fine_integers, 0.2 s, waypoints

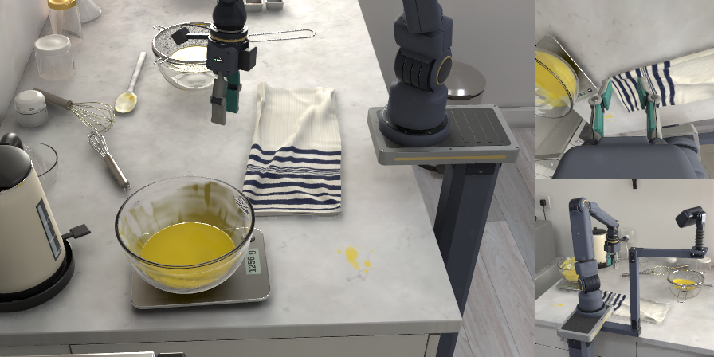R 465 36 161, 7 10 -99, -41 -90 -12, 42. Camera 441 1156 879, -4 -79 -62, -100 4 0
46495,3565,16118,-29615,6498,-748,4175

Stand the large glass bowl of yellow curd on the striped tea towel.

48685,7755,17018,-29504,4104,-479,4175
